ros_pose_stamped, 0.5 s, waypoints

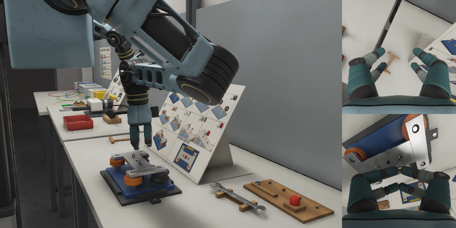R 270 48 87, 7 -3 -100, 38 92 0, 3, tips 19 -8 109, 19 11 110, -19 6 108, -19 -7 108. L 397 429 224, 42 20 -88, 42 -91 0, 56, tips 19 36 131, 19 -36 131, -19 -36 131, -19 36 131. Base. Camera -11 -735 353, 42 89 -19, 90 -43 0
right_pose: {position: {x: 0.2696, y: 0.0480, z: 0.0875}, orientation: {x: 0.194, y: 0.980, z: -0.006, w: 0.039}}
right_gripper: {position: 0.0029}
right_thumb: {thumb_x: 0.0186, thumb_y: -0.0085, thumb_z: 0.1092}
right_index: {index_x: 0.0186, index_y: 0.0106, index_z: 0.1099}
right_middle: {middle_x: -0.0186, middle_y: 0.0064, middle_z: 0.1075}
right_ring: {ring_x: -0.0186, ring_y: -0.0065, ring_z: 0.1076}
left_pose: {position: {x: 0.3973, y: 0.4292, z: 0.2244}, orientation: {x: -0.947, y: -0.211, z: -0.236, w: 0.053}}
left_gripper: {position: 0.0559}
left_thumb: {thumb_x: 0.0186, thumb_y: 0.0361, thumb_z: 0.1308}
left_index: {index_x: 0.0186, index_y: -0.0360, index_z: 0.1309}
left_middle: {middle_x: -0.0186, middle_y: -0.0361, middle_z: 0.1310}
left_ring: {ring_x: -0.0186, ring_y: 0.0362, ring_z: 0.1311}
base: {forward: 0.0000, left: 0.0000, turn_left: 0.000}

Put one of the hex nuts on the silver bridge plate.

right_pose: {position: {x: 0.2660, y: 0.0493, z: 0.0827}, orientation: {x: 0.194, y: 0.980, z: -0.006, w: 0.039}}
right_gripper: {position: 0.0000}
right_thumb: {thumb_x: 0.0186, thumb_y: -0.0052, thumb_z: 0.1073}
right_index: {index_x: 0.0186, index_y: 0.0053, index_z: 0.1064}
right_middle: {middle_x: -0.0186, middle_y: 0.0047, middle_z: 0.1062}
right_ring: {ring_x: -0.0186, ring_y: -0.0049, ring_z: 0.1063}
left_pose: {position: {x: 0.3973, y: 0.4295, z: 0.2243}, orientation: {x: -0.947, y: -0.211, z: -0.236, w: 0.054}}
left_thumb: {thumb_x: 0.0186, thumb_y: 0.0365, thumb_z: 0.1308}
left_index: {index_x: 0.0186, index_y: -0.0358, index_z: 0.1308}
left_middle: {middle_x: -0.0186, middle_y: -0.0359, middle_z: 0.1310}
left_ring: {ring_x: -0.0186, ring_y: 0.0365, ring_z: 0.1312}
